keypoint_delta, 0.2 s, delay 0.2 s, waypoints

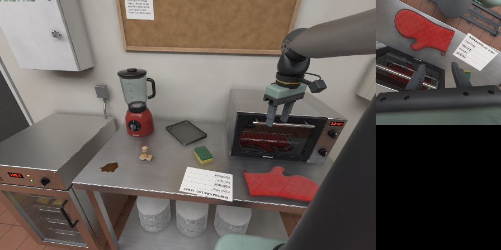R 293 263 485, 5 100 5, -92 7 -38, 52. Base. Camera 579, 1 51 86, 100 -1 0

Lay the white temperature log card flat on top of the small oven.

R439570515476500514528500506
